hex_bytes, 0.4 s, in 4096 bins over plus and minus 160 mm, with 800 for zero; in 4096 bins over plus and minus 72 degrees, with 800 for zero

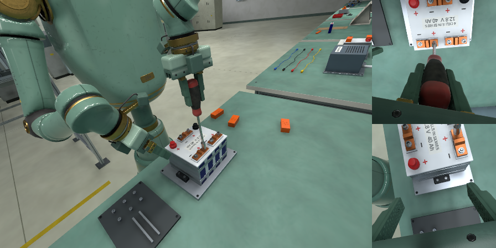R -137 304 347, 34 86 37, 73 0 -68, 94. L -7 199 403, 6 100 -5, 87 -2 50, 30. Base. Camera 504, -9 57 82, 99 15 0

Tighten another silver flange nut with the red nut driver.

80080080080080080024D8057F98028097FED46D1B800800800
